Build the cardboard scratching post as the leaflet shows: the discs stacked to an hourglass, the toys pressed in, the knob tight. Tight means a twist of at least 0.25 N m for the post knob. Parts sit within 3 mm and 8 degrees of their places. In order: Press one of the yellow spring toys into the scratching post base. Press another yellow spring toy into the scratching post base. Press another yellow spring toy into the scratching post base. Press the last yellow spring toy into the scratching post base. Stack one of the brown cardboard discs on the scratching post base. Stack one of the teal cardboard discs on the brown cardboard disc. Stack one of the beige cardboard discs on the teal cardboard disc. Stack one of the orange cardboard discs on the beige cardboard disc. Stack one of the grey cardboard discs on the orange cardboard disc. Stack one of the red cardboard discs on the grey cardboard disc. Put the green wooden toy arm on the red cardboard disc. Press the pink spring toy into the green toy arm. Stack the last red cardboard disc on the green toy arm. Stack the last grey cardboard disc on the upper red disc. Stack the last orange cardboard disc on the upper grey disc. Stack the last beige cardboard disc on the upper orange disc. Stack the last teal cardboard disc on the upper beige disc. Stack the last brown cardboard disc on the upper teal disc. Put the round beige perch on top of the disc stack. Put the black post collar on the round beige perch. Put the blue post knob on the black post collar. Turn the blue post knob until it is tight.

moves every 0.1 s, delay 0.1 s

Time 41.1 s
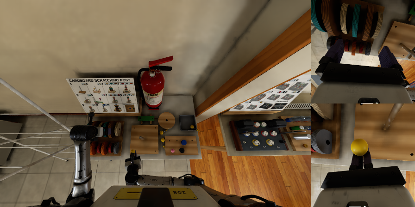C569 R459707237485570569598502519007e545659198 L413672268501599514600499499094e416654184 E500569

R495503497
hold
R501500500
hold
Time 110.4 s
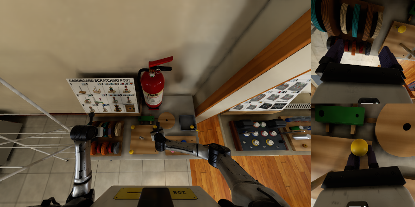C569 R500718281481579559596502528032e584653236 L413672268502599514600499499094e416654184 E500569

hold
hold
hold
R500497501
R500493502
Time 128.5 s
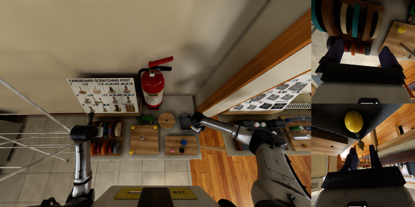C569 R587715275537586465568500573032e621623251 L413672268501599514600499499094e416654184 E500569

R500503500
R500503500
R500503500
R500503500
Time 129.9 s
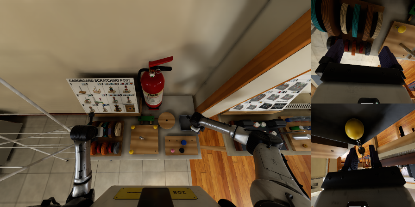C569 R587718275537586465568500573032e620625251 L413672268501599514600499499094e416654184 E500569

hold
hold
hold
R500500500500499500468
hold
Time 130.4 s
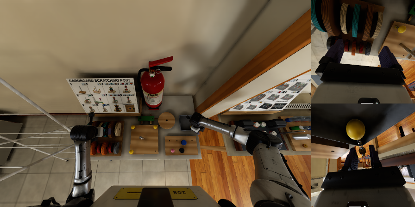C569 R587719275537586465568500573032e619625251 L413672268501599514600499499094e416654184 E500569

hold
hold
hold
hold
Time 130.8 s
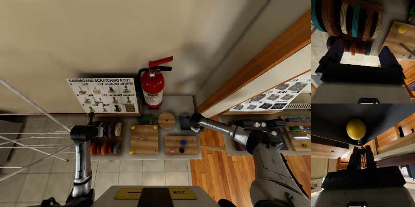C569 R587719275538586466568500574015e619625251 L413672268501599514600499499094e416654184 E500569

hold
hold
R499497502
R499493503
R499490503
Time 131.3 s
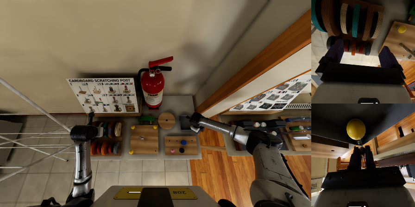C569 R587717276538586466568500574015e620624251 L413672268501599514600499499094e416654184 E500569

R498492502501501500500
R494498505504501504500
R490505508507500509500
R489508510509500511500
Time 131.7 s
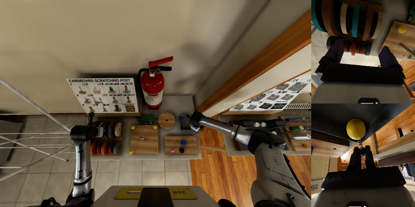C569 R584716278532590470568500573015e621624250 L413672268501599514600499499094e416654184 E500569

R489509510510500511500
R488508510511500511500
R488508510511500511500
R488509510510500511500
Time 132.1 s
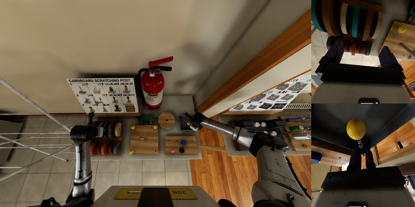C569 R578720283517597484568500573015e623624247 L413672268501599514600499499094e416654184 E500569

R489509510510501511500
R489508510510501511500
R489510508509500511500
R491510505506500507500
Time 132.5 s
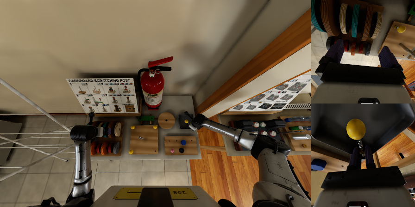C569 R574721287502600497569501573015e624624244 L413673268502599514600498499094e416654184 E500569

R493511501504500504500
hold
hold
hold
R494513498
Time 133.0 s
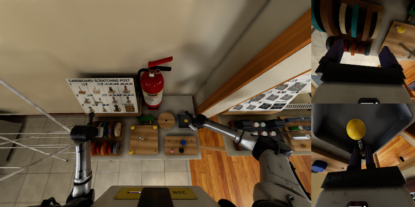C569 R572720287500600499570501572015e622624242 L412672269502599514600498497094e413654185 E500569

R494515498
R497501500500500500500
hold
hold
L501500500
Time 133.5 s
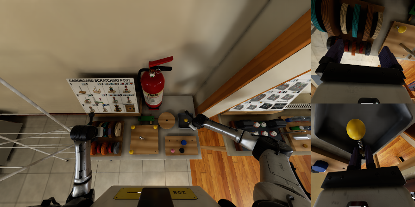C569 R573720288500600499569501573015e625624244 L413672268501599514600499499094e416654184 E500569

hold
hold
R500500499
R500499499
R500497499
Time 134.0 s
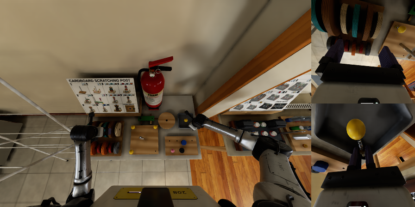C569 R573720288500600499569501573015e625624244 L413672268501599514600499499094e416654184 E500569

R500496500
R497497503500500501500
R494499506
R493500508
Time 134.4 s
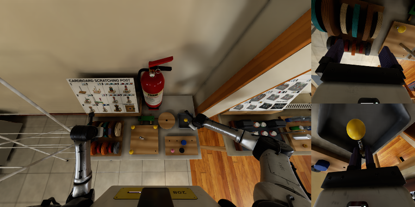C569 R572719289499600499569501573015e624624245 L413672268502599514600499499094e416654184 E500569

R493500508500499501500
hold
R499500501500500500500
hold
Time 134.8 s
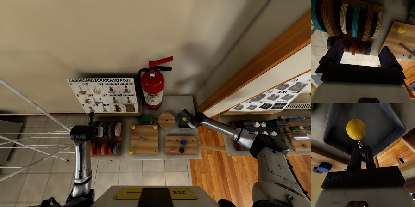C569 R570719291498600499568502573015e623625246 L413672268501599514600499499094e416654184 E500569

hold
R500501500
R500502500
R500504500
R500504501
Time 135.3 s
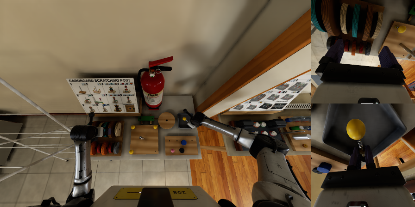C569 R570720291498600499568502573015e623625246 L413672268501599514600499499094e416654184 E500569

R500504501
R500504500
R500505500
R500505500
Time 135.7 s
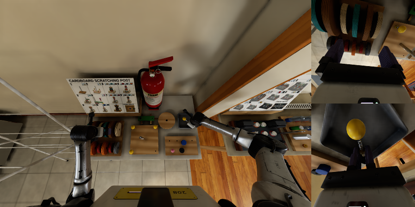C569 R570721291498600499568502573015e622626246 L413672268501599514600499499094e416654184 E500569

R500505500
R501504499
R500504499
R500504500
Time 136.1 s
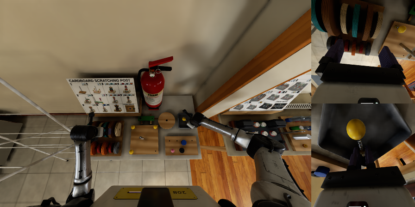C569 R570724291498600499568502573015e621627246 L413672268501599514600499499094e416654184 E500569

R500504500
R500505500
R500505500
R500503500
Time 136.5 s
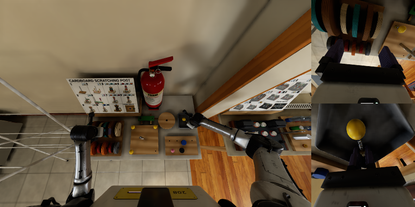C569 R570725291498600499568502573015e620628246 L413672268501599514600499499094e416654184 E500569

R500502500
hold
R500501499
hold
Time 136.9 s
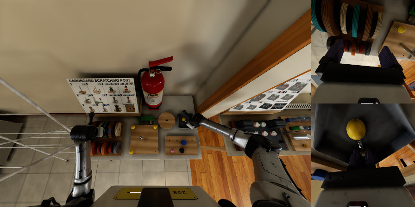C569 R570726291498600499568502573015e620628246 L413672268501599514600499499094e416654184 E500569

R500502500
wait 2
R500501500
hold
R500502500
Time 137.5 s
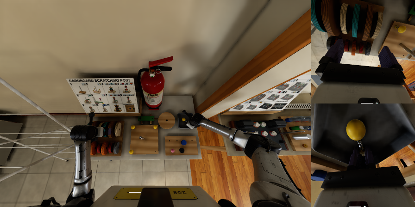C569 R570726291498600499568502573015e619628246 L413672268501599514600499499094e416654184 E500569

R500500500
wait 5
R500500500500500500514
R500500500500500500506
hold
hold
hold
hold
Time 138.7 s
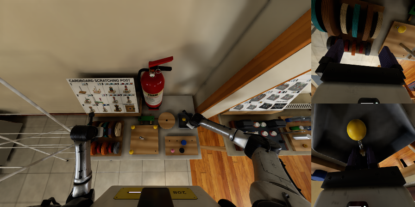C569 R570727291498600499568502573021e619628246 L413672268501599514600499499094e416654184 E500569

R500498500
R500492500
R500487500
R500485500
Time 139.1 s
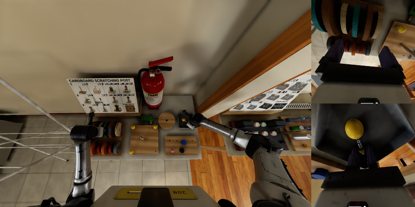C569 R570723291498600499568502573021e621627246 L413672268501599514600499499094e416654184 E500569

R501485501
R500484501
R499487500
R500493500
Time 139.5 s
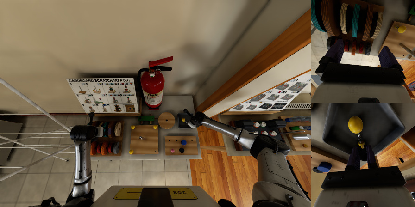C569 R570717291498600499568502573021e624624245 L413672268502599514600499499094e416654184 E500569

hold
hold
R497500502496500496518
R494499505492500491500
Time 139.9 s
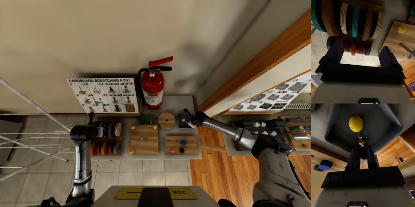C569 R570717291501600497568502573021e623624247 L413672268502599514600499499094e416654184 E500569

R492499507491500490500
R492500507491500490500
R494500505490500489500
R494499506490500489500
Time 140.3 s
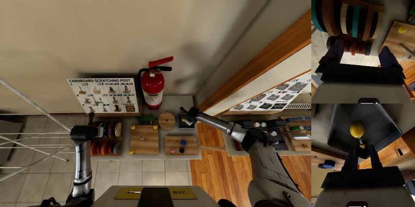C569 R567717294516597483569501573039e614627255 L413672268501599514600499499094e416654184 E500569

R494498507491500490500
R494498506491500490500
R493498506490500489500
R493498506491500489500
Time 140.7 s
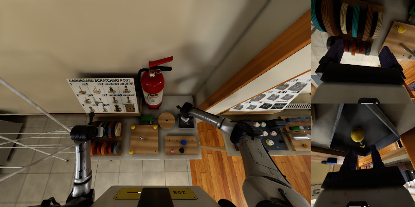C569 R565716296531590470569501573039e603629262 L413672268501599514600499499094e416654184 E500569

R493498507491499489500
R494498506491499490500
R495499504494500494500
R498499502
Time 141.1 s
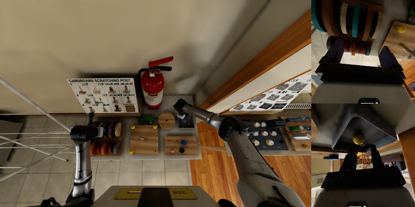C569 R563715298542582460568500573039e592631268 L413672268501599514600499499094e416654184 E500569

hold
hold
hold
R499503499
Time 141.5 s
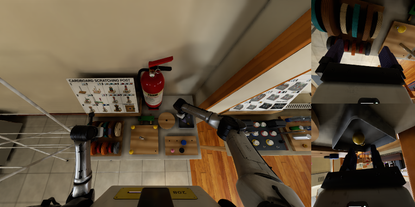C569 R563715298542581460569500573039e592631268 L413672268501599514600499499094e416654184 E500569

R499505498
R499506498
R498505499
R498505499
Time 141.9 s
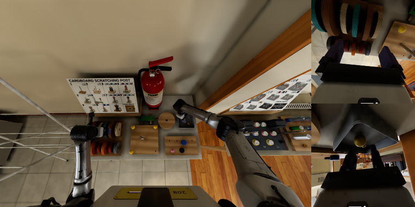C569 R562718298542581460569500573039e591632268 L413672268501599514600499499094e416654184 E500569

R499506499
R500506499
R500505500
R500504500
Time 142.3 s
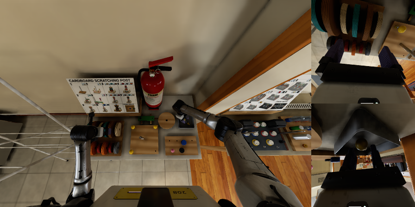C569 R562720297542581460569500573039e589633267 L413672268501599514600499499094e416654184 E500569

R500504500
R500504500
R500504499
R500505499
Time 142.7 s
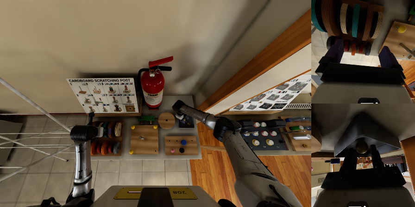C569 R562722297542581460569500573039e588633267 L413672268501599514600499499094e416654184 E500569

R500505500
R500504501
R500503500
R501504500
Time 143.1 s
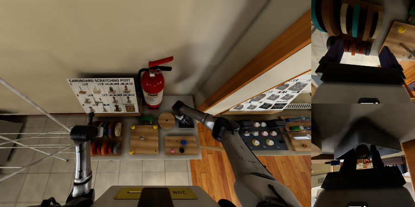C569 R562723297542581460569500573039e587634267 L413672268501599514600499499094e416654184 E500569

R501504500
R500504500
R500504500
R500500500
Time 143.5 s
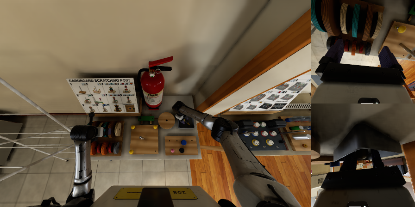C569 R562725297543581460569500573038e586635267 L413672268502599514600499499094e416654184 E500569

hold
hold
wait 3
R500500500500500501462
hold
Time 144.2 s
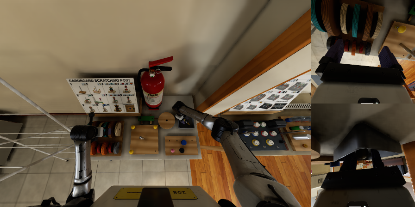C569 R562724297542582460569500573039e587634267 L413672268501599514600499499094e416654184 E500569

hold
hold
hold
hold
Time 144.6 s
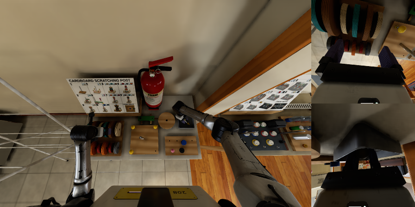C569 R562724297542582460569500573028e587634267 L413672268501599514600499499094e416654184 E500569

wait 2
R499486500
R499473500
R500467501
R500469498501501500500
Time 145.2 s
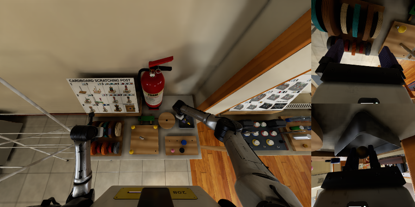C569 R562717297542582461568500573028e593631267 L413672268502599514600499499094e416654184 E500569

R494477491505503502500
R489485483509504505500
R487490479511505506500
R487490478511506507500
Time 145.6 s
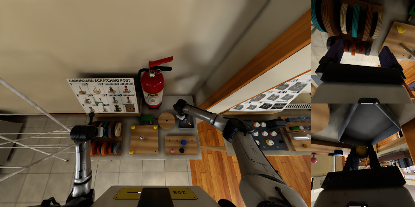C568 R559708293536587467571497570028e603630263 L413672268502599514600499499094e416654184 E500569

R486490479512506507500
R487490479512505507500
R488490479511505507500
R488489479511506507500e516498485
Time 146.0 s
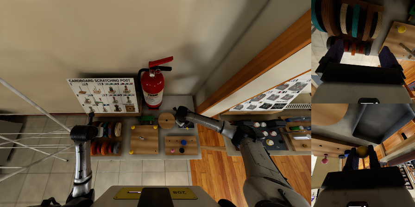C569 R553703284524595481577493563028e611630255 L413672268502599514600499499094e416654184 E500569

R488489480512506506500
R487489480512505506500
R486489479512505507500
R486489480512505507500
